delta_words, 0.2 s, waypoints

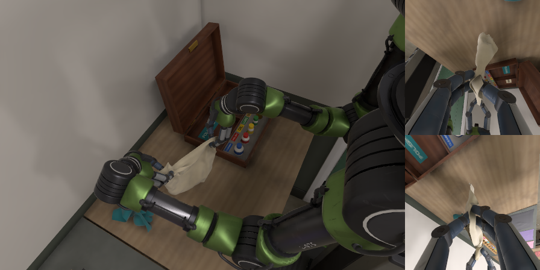R 10 731 543, -25 95 -18, 59 0 -81, 0, tips 0 -5 147, 12 5 148, -12 6 148. L -134 732 423, 50 82 27, -48 0 88, 0, tips 0 8 147, 12 -5 148, -12 -5 148. Base. Camera 983, -3 79 61, 100 3 0

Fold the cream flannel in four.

R down 3 tipaway 0t500511494i500490495m500492496 L down 3 near 1 cw 1t500490496i500508496m500509496 B500500500
